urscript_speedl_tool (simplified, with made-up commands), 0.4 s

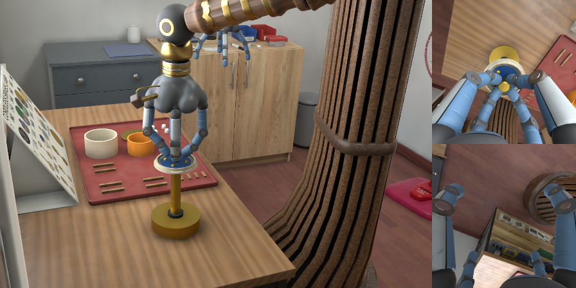R 48 521 2017, 0 100 0, 9 0 -100, 195, tips 0 -110 179, 109 0 179, 0 109 179, -109 0 179. L -71 476 986, 0 100 0, -100 0 -5, 20, tips 0 20 177, 20 0 178, 0 -20 178, -20 1 177. Base. Camera 681, 2 42 91, 100 -4 0

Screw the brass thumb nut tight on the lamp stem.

right: speedl(in_tool([0.000, 0.000, 0.000, 0.00, 0.00, 0.00]), a=5)
right: rq_move(0)
right: set_thumb([0.000, 0.000, 0.000])
right: set_index([0.000, 0.000, 0.000])
right: set_middle([0.000, 0.000, 0.000])
right: set_ring([0.000, 0.000, 0.000])
left: speedl(in_tool([0.000, -0.001, 0.001, 0.00, 0.00, 0.58]), a=5)
left: rq_move(247)
left: set_thumb([0.000, 0.000, 0.000])
left: set_index([0.001, 0.002, -0.004])
left: set_middle([0.002, 0.001, -0.004])
left: set_ring([-0.002, -0.004, 0.002])
set_base([0.000, 0.000, 0.000])
